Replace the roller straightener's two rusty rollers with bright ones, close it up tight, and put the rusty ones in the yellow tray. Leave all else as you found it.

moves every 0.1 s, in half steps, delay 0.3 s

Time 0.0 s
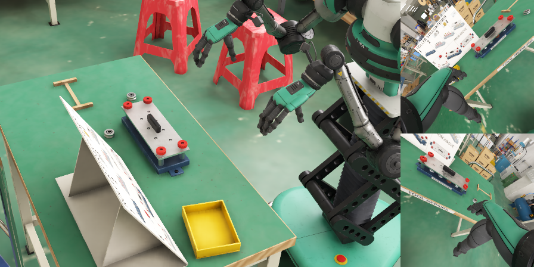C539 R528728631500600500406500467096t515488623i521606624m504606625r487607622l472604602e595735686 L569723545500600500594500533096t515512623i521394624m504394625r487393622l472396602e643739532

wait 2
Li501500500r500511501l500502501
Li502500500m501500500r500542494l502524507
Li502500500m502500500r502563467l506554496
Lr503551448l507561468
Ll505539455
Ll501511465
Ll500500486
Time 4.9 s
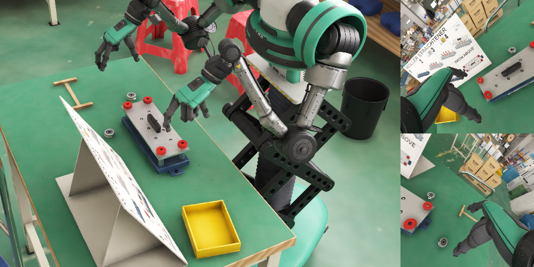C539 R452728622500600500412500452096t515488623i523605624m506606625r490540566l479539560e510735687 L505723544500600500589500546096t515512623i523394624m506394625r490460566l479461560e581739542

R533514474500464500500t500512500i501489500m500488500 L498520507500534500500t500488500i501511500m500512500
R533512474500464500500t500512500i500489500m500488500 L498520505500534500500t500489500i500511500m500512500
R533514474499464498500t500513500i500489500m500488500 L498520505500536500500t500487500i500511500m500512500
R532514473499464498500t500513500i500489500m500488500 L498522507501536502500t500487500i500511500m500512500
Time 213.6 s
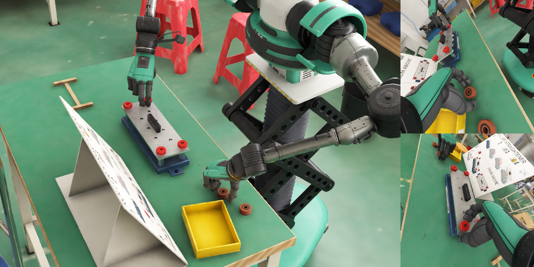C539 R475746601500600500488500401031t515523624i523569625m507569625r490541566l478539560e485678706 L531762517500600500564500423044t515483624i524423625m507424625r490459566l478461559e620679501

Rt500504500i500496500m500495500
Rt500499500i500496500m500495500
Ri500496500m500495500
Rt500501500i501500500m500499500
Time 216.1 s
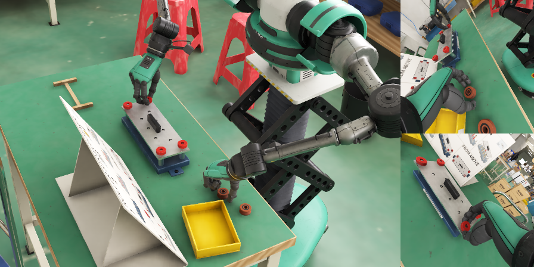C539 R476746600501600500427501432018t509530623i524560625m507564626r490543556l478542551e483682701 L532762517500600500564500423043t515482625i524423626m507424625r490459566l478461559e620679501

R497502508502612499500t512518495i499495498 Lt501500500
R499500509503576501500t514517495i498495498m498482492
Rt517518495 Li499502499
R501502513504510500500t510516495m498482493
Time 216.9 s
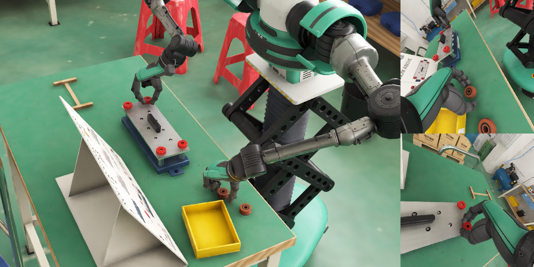C539 R475747599499600499402500519009t522536622i524556623m507565626r490543556l478542551e477690677 L531762517500600500564500423043t515483624i523425625m507424625r490459566l478461559e620679501

Rt499498500i500501500m500501500 L502500506t499495500i500505500m500505500
Rt499497500i500502500m500501500 Lt499494500i500505500m500505500
Rt499496501i500502500m500501500 L501500504i500504500m500505500
Rt499496501i500503500m500501500 L501500504t500494500i500505500m500505500
R499498513t498493501i500507500m500504499r500500501l500500501 L501500504t500493499i500505500m500505500
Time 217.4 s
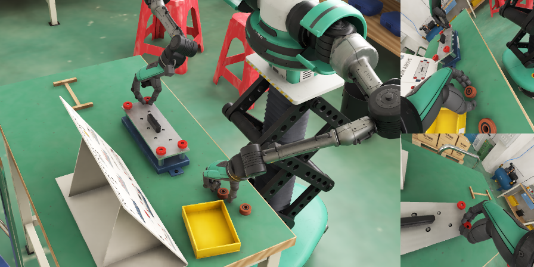C539 R476746599500600499402500519012t523535622i524556624m508567627r490543556l478542551e477690677 L531762517500600500564500423038t515481625i524429625m507428625r490459566l478461559e620679501

R497484514502500499500t496491501i500514501m499506498r500498504l501498503 Lt500493499i500505500m500505500
R494464517t495492501i499515501m498505498r500499504l501497504 L501500504t501493499i500505500m500505500
R488450520500494500500t495494500i498510501m499502499r500498506l500499504 Lt501500500i500505500m500505500
R481446529500486500500t497497500i498502501m499499500l500500502e502464551 Lt501498500i500501500m500501500
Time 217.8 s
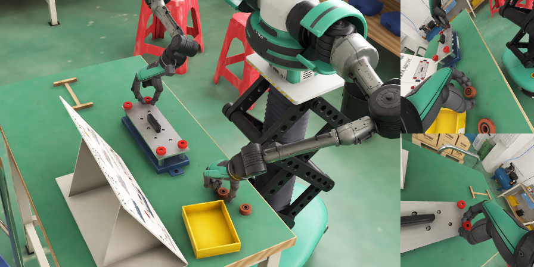C539 R476746600500600500402500519022t521529623i526563624m508570626r490543556l478542552e477689678 L532762517500600500564500423028t514477625i524434625m507434625r490459566l478461559e620679501

R473452542500480500500r500500504l500500502e511464573 Lt501493499i499502499m500502499r500500499
R466460556500474500500i500498500r500500502e523466594 Lt501488497i499504498m499503498r500500497l501499498
R465462560500472500500r500500502l500500502 Lt501487497i499506498m499505498l501499497
R468462562500472500500t499500500r500500502 L501498502t500488497r500500497
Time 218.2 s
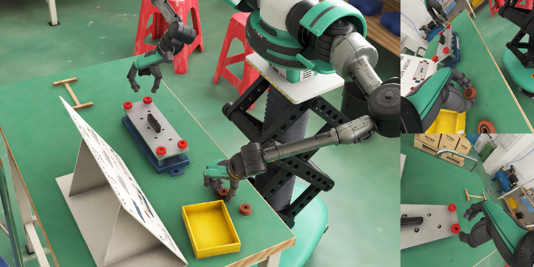C539 R473736606500600500401500512036t516522624i523574625m506573625r490540563l478540556e478683688 L532762518500600500564500423025t515477625i524436626m507437626r490459566l478461559e620679502

R469464559500472500500r500500502l501500502 L498478501t500488497i499507498m500505498r500500497l501499498
R470466556500472500500 L496454495l501500498
R477472547500478500500 L491444471r500500497l500500498
R483482534500484500500l500499501 L485446444
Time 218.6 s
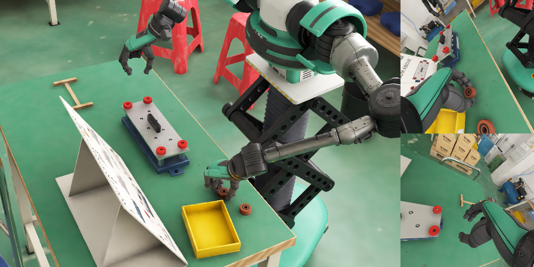C539 R465728618500600500400500492036t515522624i524572625m506573625r490540565l478540558e487678709 L532762518500600500564500423022t515474624i524436625m506437625r490459563l479460556e621679502

R491492516 L478464416r500499497l500500498
L474482399
R500500500 L473494390r500499497l500499498e442496488
R500500500500500500500 L474494392e438498490
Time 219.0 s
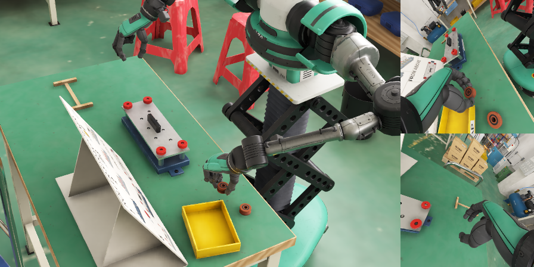C539 R461723627500600500403500477036t515522624i524572625m506573625r490540566l479539559e494676719 L530750509500600500564500423022t514474624i524436625m506437625r490460560l479460554e620677501

L479492412e443500492
L486496437r500499499l500499499e453502495
L491496465
L496500489
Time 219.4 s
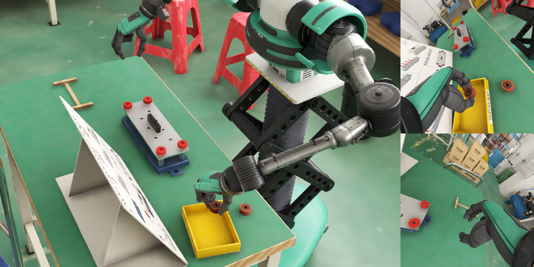C539 R461723627500600500403500477036t515522624i524572625m506573625r490540566l478539560e494676719 L524749487500600501564501423022t514474624i524436625m506437625r490458557l478459552e608677499

hold
hold
hold
L504518499
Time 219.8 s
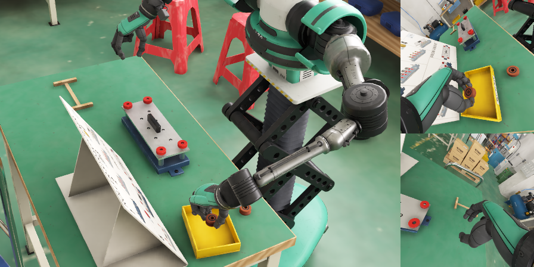C539 R461723627500600500403500477036t515522624i524572625m506573625r490540566l478539560e494676719 L522748480500600500564500423022t514474624i524436625m506437625r490458556l478458551e604677499

L505536496
L504546499
L501544502
L499536503
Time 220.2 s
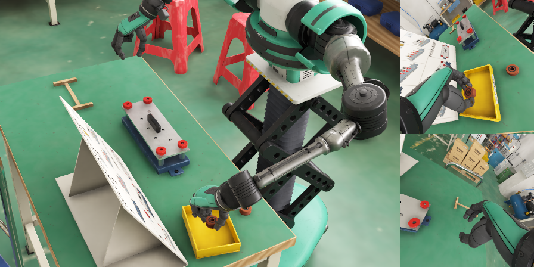C539 R461723627500600500403500477036t515522624i524572625m506573625r490540566l478539560e494676719 L523752480500600500564500423022t514474624i524436625m506437625r490458556l478458551e603679499

L500526500
hold
L500502500
hold
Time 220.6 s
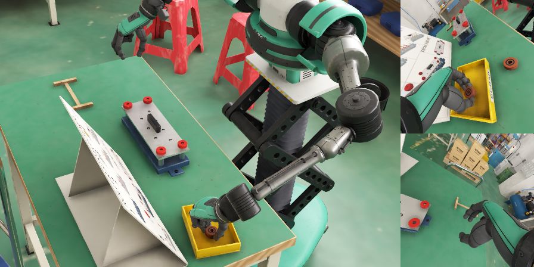C539 R461723627500600500403500477036t515522624i524572625m506573625r490540566l478539560e494676719 L523760480500600500564500423022t514474624i524436625m506437625r490458556l478458551e601681499

L500500500
Lt500491499i499506499m500504499r500499500
Lt500497500i500502500m500501500r500499500
L501500502t500501500i500499500m500499500r500501500
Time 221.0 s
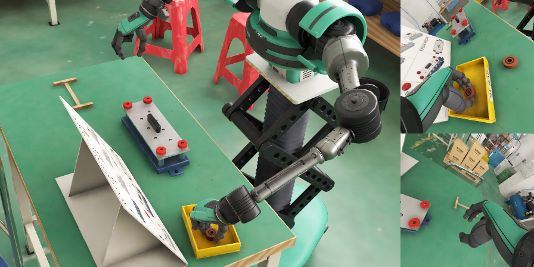C539 R461723627500600500403500477036t515522624i524572625m506573625r490540566l478539560e494676719 L523761480500600500564500423022t514474624i524436625m506437625r490458556l478458551e601682499

Li500498500m500499500r500501500
L500502500t500501500i500498500m500498500
Lt500502500i500497500m500497500
Lt500506500i500492500m500492500r500500501l500501501
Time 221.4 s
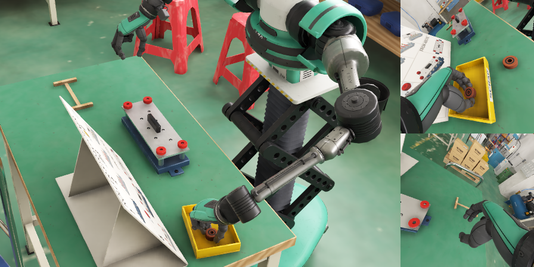C539 R461723627500600500403500477036t515522624i524572625m506573625r490540566l478539560e494676719 L523761480500600500564500423025t514476624i524435626m506436625r490458556l478458551e601682499

L499502498t501509500i500489500m500490500r500502503
L499500498t501509500i499489500r500501506l501502505
L500490500t501507500m500495500l501501504
L500478500t501501500i499495499r500500503
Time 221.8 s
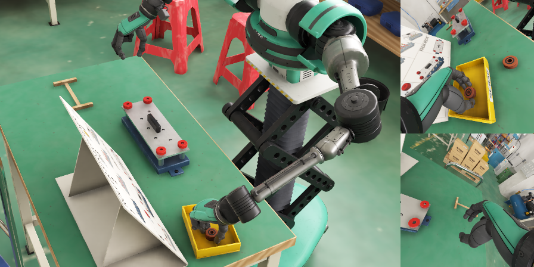C539 R461723627500600500403500477036t515522624i524572625m506573625r490540566l478539560e494676719 L523761480500600500564500423036t514480624i524428625m506429625r490459557l478459552e601682499

L500458500t500497500i500501500r500500502l501501503
L504448505t500495500i501503500m500501500r500500502
L517458515i501504500m500501500r500500502
L531476531r500500502l500500502
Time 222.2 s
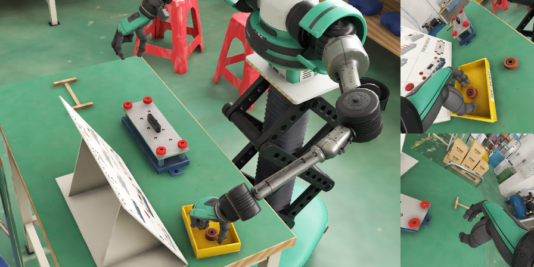C539 R461723627500600500403500477036t515522624i524572625m506573625r490540566l478539560e494676719 L523756480500600500564500423047t515485624i523421625m506424625r490459562l479461556e602680499

L551490549r500500502
L566498567
L574504574
L569506572
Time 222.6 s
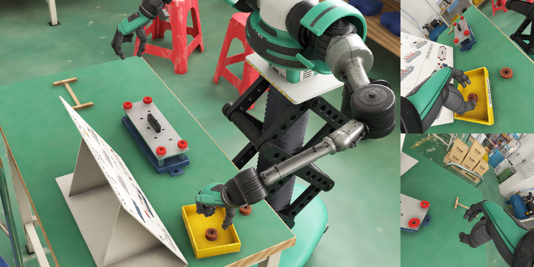C539 R461723627500600500403500477036t515522624i524572625m506573625r490540566l478539560e494676719 L529750486500600499564500423041t515481624i524425625m506425625r490459565l479461559e613678500

L553510555
L537514535
L520510518
hold
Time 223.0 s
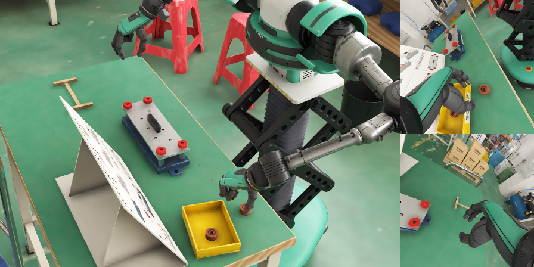C539 R461723627500600500403500477036t515522624i524572625m506573625r490540566l478539560e494676719 L543752501499600499564500423041t515481624i524425625m506425625r490459566l479461559e630677505

hold
hold
L508518503
L514538508
L511544506
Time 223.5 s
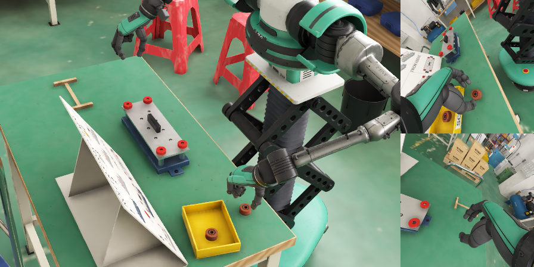C539 R461723627500600500403500477036t515522624i524572625m506573625r490540566l478539560e494676719 L545753503500600500564500423041t515481624i524425625m506425625r490459566l479461559e633677506

L501536504
L499522503
hold
hold
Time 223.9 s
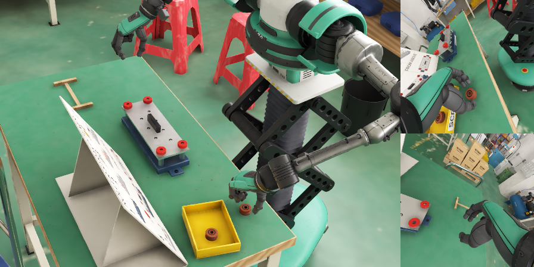C539 R461723627500600500403500477036t515522624i524572625m506573625r490540566l478539560e494676719 L547760504500600500564500423041t515481624i524425625m506425625r490459566l479461559e632678506

L499500498t500497500i500502500m500503500
L498500494t500495500i500504500m500505500
Lm500505500
Lt500495500i500504500m500505500
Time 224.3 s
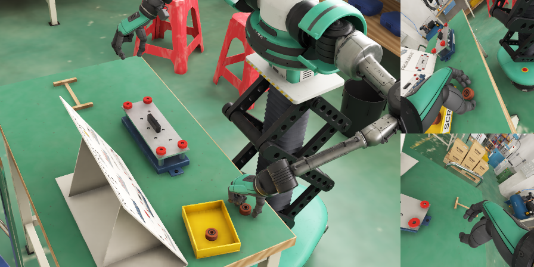C539 R461723627500600500403500477036t515522624i524572625m506573625r490540566l478539560e494676719 L547762504500600500564500423040t515481624i524425625m506426625r490459566l479461559e631678505

Lt499496500i500504500m500505500
Lt499495500i500504500m500505500
Lt500495500i500504501m500505500
Lt500495500i500504501m500501500
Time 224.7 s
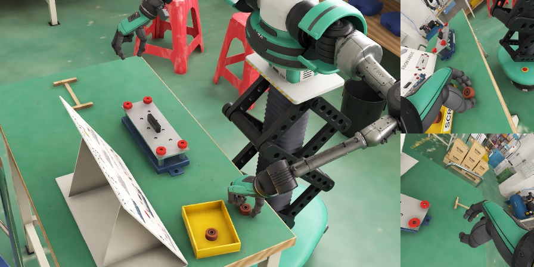C539 R461723627500600500403500477036t515522624i524572625m506573625r490540566l478539560e494676719 L547762503500600500564500423030t515476625i524430625m506432625r490459566l479461559e631678505

Lt500499499i500505500
Li500507499
Li500507499
Lt500498500i499501500
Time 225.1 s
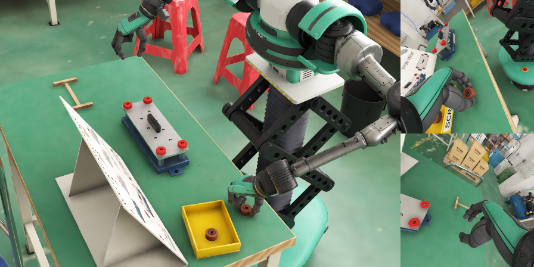C539 R461723627500600500403500477036t515522624i524572625m506573625r490540566l478539560e494676719 L547762503500600500564500423025t515475625i524436626m506434626r490459566l479461559e631678505

L502500499t500493499i499500500m500503499
L501496497t501488498i499502499m500505498r500500497l500499498
L499476496t501487497i499505498m500506498l501500497
L493452494i499506498l501500497
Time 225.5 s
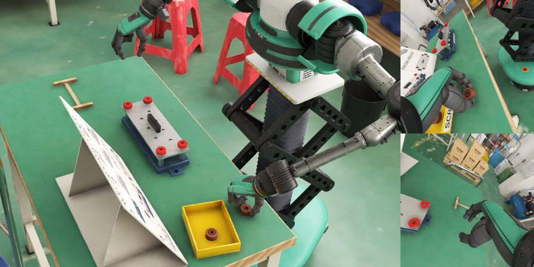C539 R461723627500600500403500477036t515522624i524572625m506573625r490540566l478539560e494676719 L547762503500600500564500423024t515475624i524438626m506435625r490459566l479461559e631678505

L475442484t501488497i499506498m500507498r500500497l501499497
L454444469l500500498
L433464455r500500497l500500498
L420482447r500500497l500500498e416498472
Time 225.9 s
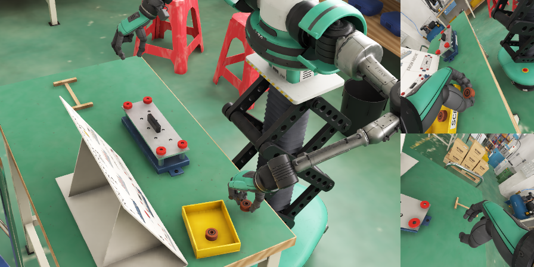C539 R461723627500600500403500477036t515522624i524572625m506573625r490540566l478539560e494676719 L545754502500600500564500423022t515473624i524438625m506435625r490459562l479461556e631677505

L427494455e419494478
L442494467r499499497l500499498
L472498483
L492498495
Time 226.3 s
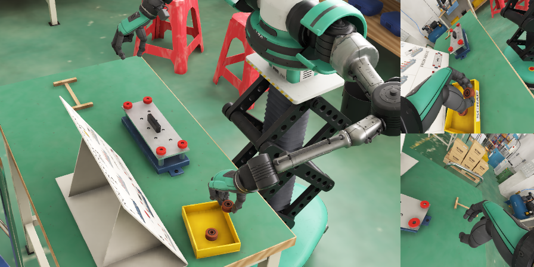C539 R461723627500600500403500477036t515522624i524572625m506573625r490540566l478539560e494676719 L530749492500600501564500423021t515473624i524438625m506435626r491459559l479460553e616677500

Lr500499499l500499499
hold
hold
L502518499
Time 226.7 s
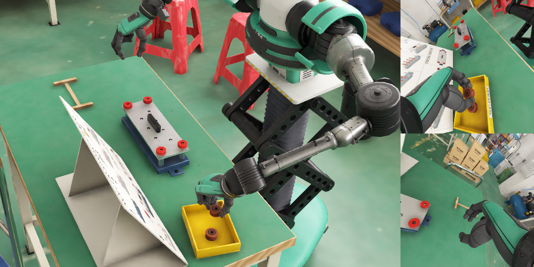C539 R461723627500600500403500477036t515522624i524572625m506573625r490540566l478539560e494676719 L526749489500600500564500423021t515473624i524438625m506435626r490458557l478459552e612677500

L504536499
L504546500
L504544500
L502534499
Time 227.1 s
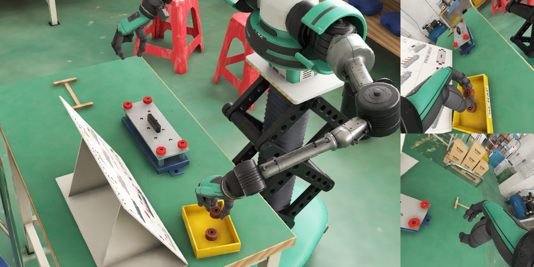C539 R461723627500600500403500477036t515522624i524572625m506573625r490540566l478539560e494676719 L526753489500600500564500423021t515473624i524438625m506435626r490458556l478459551e611678500

L499522498
L500512500
hold
hold
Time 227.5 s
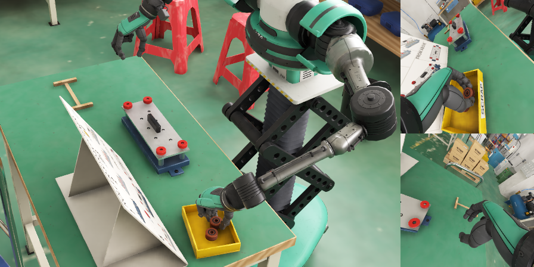C539 R461723627500600500403500477036t515522624i524572625m506573625r490540566l478539560e494676719 L527760489500600500564500423021t515473624i524438625m506435626r490458556l478459551e609680499

hold
L500500500t500494499i500503500m500503499
Lt500501500i500501500m500501500
Li500499500m500499500
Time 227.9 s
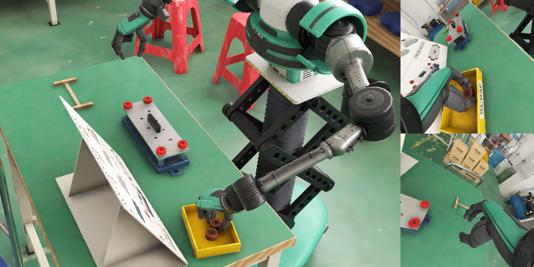C539 R461723627500600500403500477036t515522624i524572625m506573625r490540566l478539560e494676719 L527761489500600500564500423021t515473624i524438625m506435626r490458556l478459551e609680499

L498500501t500501500i500498500m500498500
Lt500501500i500497500m500497500
Lt500502500i500497500m500497500
Lt500508500i500489500m500490500r500502502l500500502
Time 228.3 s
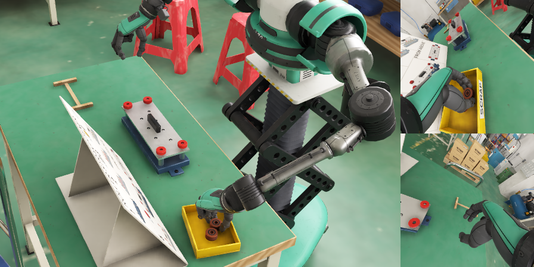C539 R461723627500600500403500477036t515522624i524572625m506573625r490540566l478539560e494676719 L526761489500600500564500423025t515476624i524437626m506434626r490458556l478459551e609680499

L500496500t500508500m500490500r500502506l500501503
L500488500t500505500m500491499r500501506l501502506
L500474500t500500499m500498500r500500504
L501458502t500498500m500502500r500500502l500500503
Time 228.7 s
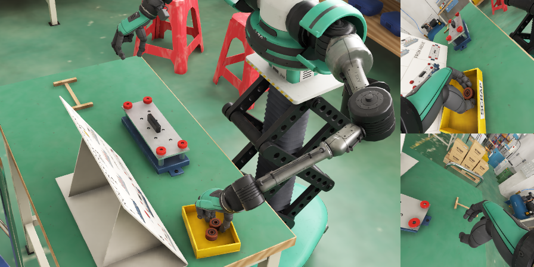C539 R461723627500600500403500477036t515522624i524572625m506573625r490540566l478539560e494676719 L526761489500600500564500423040t515482625i524428626m507425626r490460559l478459553e609680499

L503446501r500500502l500500502
L508448505500492500500r500500502l500500502
L519454510500484500500r500500502
L535450519500478500500r500500502
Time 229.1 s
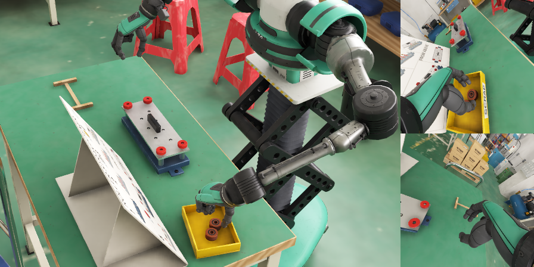C539 R461723627500600500403500477036t515522624i524572625m506573625r490540566l478539560e494676719 L526753489500600500564500423041t515481624i524425626m507424625r490460564l478460558e611678500

L547440523502474499500
L555434526502472499500
L558434527502472499500
L556434528500472500500e583506543
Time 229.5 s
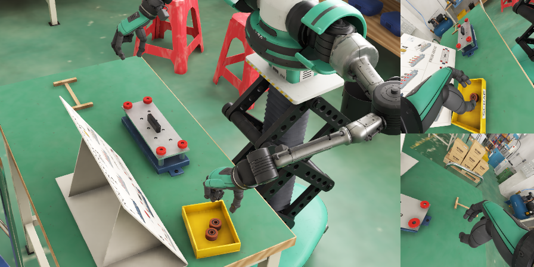C539 R461723627500600500403500477036t515522624i524572625m506573625r490540566l478539560e494676719 L533741493500600500575500434041t515481624i524425626m507425625r490460566l478461559e625676503

L551436527500472500500e574512542
L541448523502478499500e552510536
L529464514502486499500e533506526
L516484507501492497500
